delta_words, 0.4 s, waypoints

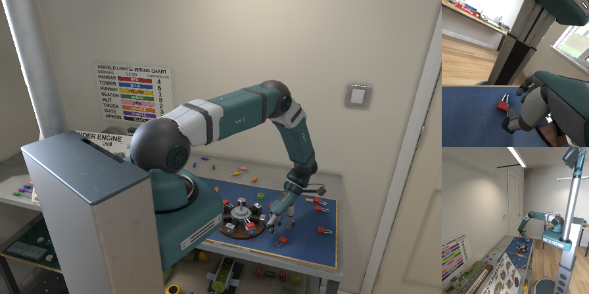R 193 751 820, 1 97 -25, -87 -11 -49, 20, tips 17 22 107, 17 72 107, 6 43 74. Base. Camera 794, 0 47 89, 100 1 0

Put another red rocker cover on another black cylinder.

R right 8 down 31 near 13 cw 2 open 1t500500500i500500500m500501499 B500500500
